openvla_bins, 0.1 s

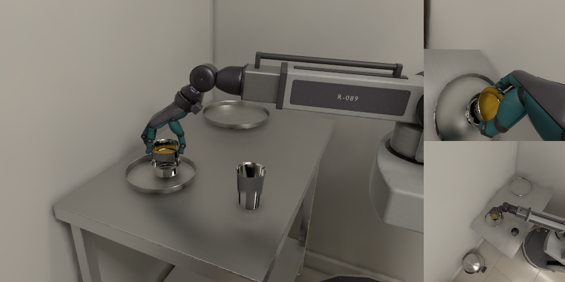R -132 22 953, -1 90 43, -100 -2 2, 74, tips 14 2 123, 22 91 122, 4 90 123, -13 87 120, -28 85 105. Camera 519, 0 -90 -44

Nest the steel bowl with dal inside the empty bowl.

128 128 128 128 128 128 162 128 128 128 128 128 128 128 128 128 128 128 128 128 128 128
